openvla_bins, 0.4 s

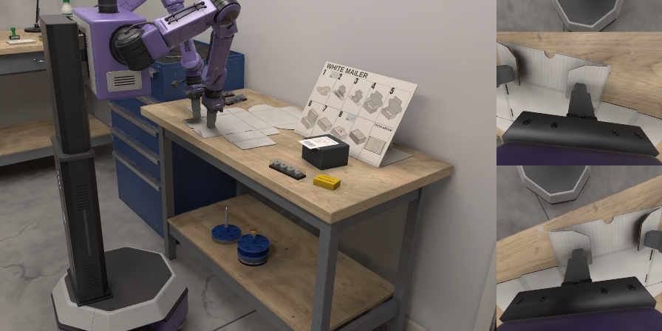R -144 -157 1933, -10 84 53, -45 -52 73, 0. L -210 -209 2049, 6 97 25, -46 -20 87, 0. Base. Camera 670, 2 -92 -40

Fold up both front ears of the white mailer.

150 116 79 110 131 119 0 108 82 153 147 125 137 0 128 128 128
